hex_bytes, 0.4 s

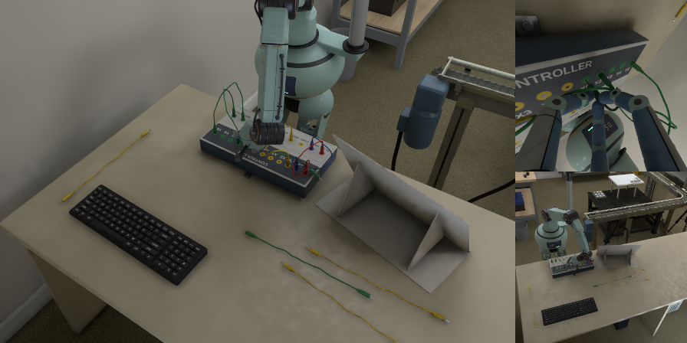R -40 1041 1181, -27 67 69, -37 -73 57, 8, tips 0 -20 147, 10 -1 142, -6 -2 140. Base. Camera 1147, 0 71 70, 100 0 0

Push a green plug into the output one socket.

80C7C4835800800800EFC800800800800800800800800800800800800
